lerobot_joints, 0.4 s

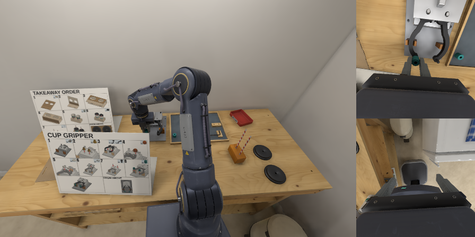R joints -39 18 -3 97 -16 78 41, 373 -49 254, 0 0 -100, 0 -100 0, 110. L joints 93 21 -37 90 30 59 -51, -149 602 89, 0 1 -100, 100 -3 0, 20. Torso joints 528. Base. Head 84 45. Camera -21 83 685, 7 70 -71, 99 -11 0
{"right_j1.pos": -38.7, "right_j2.pos": 18.1, "right_j3.pos": -3.0, "right_j4.pos": 96.6, "right_j5.pos": -15.6, "right_j6.pos": 77.8, "right_j7.pos": 40.8, "right_grip.pos": 100, "left_j1.pos": 93.3, "left_j2.pos": 21.2, "left_j3.pos": -37.5, "left_j4.pos": 90.5, "left_j5.pos": 29.8, "left_j6.pos": 58.6, "left_j7.pos": -51.4, "left_grip.pos": 18, "t1.pos": 528.3, "forward.pos": 0.0, "left.pos": 0.0, "turn_left.pos": 0.0, "pan.pos": 83.9, "tilt.pos": 44.9}

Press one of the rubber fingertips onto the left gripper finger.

{"right_j1.pos": -38.8, "right_j2.pos": 18.1, "right_j3.pos": -3.0, "right_j4.pos": 96.5, "right_j5.pos": -15.6, "right_j6.pos": 77.9, "right_j7.pos": 40.8, "right_grip.pos": 100, "left_j1.pos": 94.7, "left_j2.pos": 21.5, "left_j3.pos": -35.3, "left_j4.pos": 90.8, "left_j5.pos": 29.3, "left_j6.pos": 57.5, "left_j7.pos": -51.1, "left_grip.pos": 0, "t1.pos": 527.7, "forward.pos": 0.0, "left.pos": 0.0, "turn_left.pos": 0.0, "pan.pos": 83.9, "tilt.pos": 44.9}
